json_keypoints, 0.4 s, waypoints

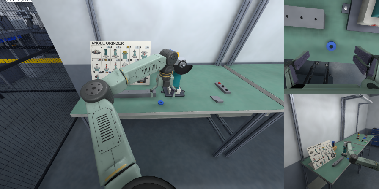R 757 -37 61, 0 0 -100, 26 -97 0, 120. Base. Head 9 39. Camera 241 13 481, 77 12 -63, 15 -99 0
{"arm": {"points": [757.7, -37.2, 181.2, 739.3, 30.2, 61.1, 775.5, -105.0, 61.3]}, "base": [0.0, 0.0, 0.000], "head": [0.149, 0.679]}

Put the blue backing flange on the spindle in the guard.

{"arm": {"points": [757.7, -35.9, 146.5, 744.6, 12.2, 26.4, 770.4, -84.4, 26.5]}, "base": [0.0, 0.1, 0.000]}
